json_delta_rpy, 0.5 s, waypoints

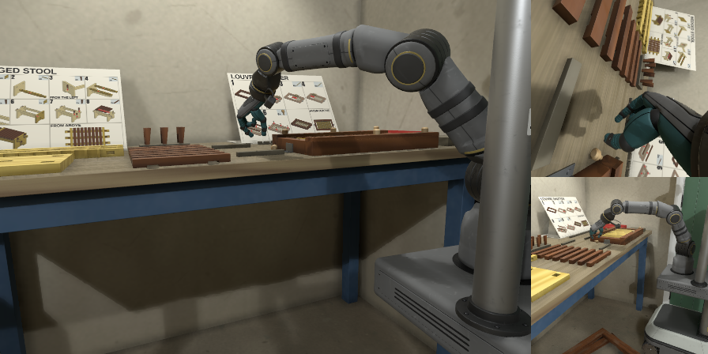R 520 323 853, 39 -43 -81, 64 76 -10, 14, tips 13 21 104, 13 58 105, 5 37 62. Base. Camera -389 582 893, 94 -29 -17, -30 -95 -2

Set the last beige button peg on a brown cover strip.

{"arm": {"position": {"x": 23.0, "y": -48.2, "z": -20.3}, "rotation": {"roll": -9.5, "pitch": -0.7, "yaw": 16.1}, "grip": 0.18, "thumb": {"thumb_x": 0.0, "thumb_y": -0.3, "thumb_z": 0.0}, "index": {"index_x": 0.0, "index_y": -0.1, "index_z": 0.1}, "middle": {"middle_x": 0.0, "middle_y": 0.0, "middle_z": 0.1}}, "base": {"forward": -0.1, "left": 0.0, "turn_left": 0.0}}
